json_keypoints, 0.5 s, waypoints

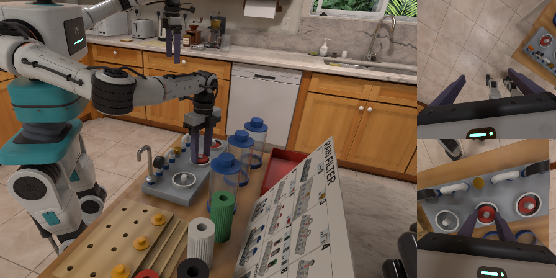R 538 -195 56, -1 0 -100, 78 63 -1, 49. L 460 252 295, 0 0 -100, 21 -98 0, 128. Base. Camera 422 -960 536, 16 87 -47, 99 -15 5
{"right": {"points": [539.1, -195.3, 176.3, 511.3, -217.0, 56.5, 564.9, -173.3, 56.1]}, "left": {"points": [459.5, 252.8, 414.8, 475.4, 180.1, 295.0, 444.5, 324.8, 294.5]}, "base": [0.0, 0.0, 0.000]}

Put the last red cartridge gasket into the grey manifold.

{"right": {"points": [537.6, -197.6, 180.4, 506.3, -222.5, 60.2, 568.8, -170.8, 60.6]}, "left": {"points": [460.0, 252.6, 414.9, 474.5, 180.2, 294.8, 445.5, 325.4, 295.0]}, "base": [0.1, 0.0, 0.000]}
